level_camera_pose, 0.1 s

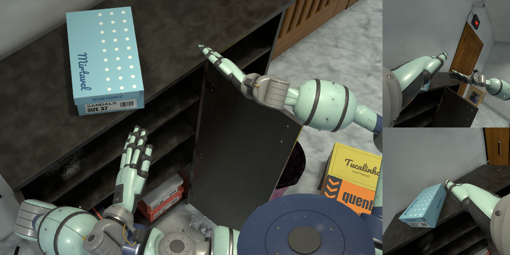R 88 1286 853, -85 51 -8, -11 -2 99, 29, tips 55 104 74, 26 141 100, 4 153 102, -17 145 98. L 0 1186 545, 73 44 52, 36 40 -85, 29, tips 55 -104 74, 26 -141 100, 5 -153 102, -18 -145 98. Camera 2688, 5 87 48, 100 -5 0
R522821463415551492489498599029t500500500i500500500m500500500r500500500 L500796386573544552536540415029t500500500i500500500m500500500r500500500

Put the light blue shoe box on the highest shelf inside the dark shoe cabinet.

R520822464413549491489499599029i500503496r499500500 L499797393579539548529544415029t500500499i500498497
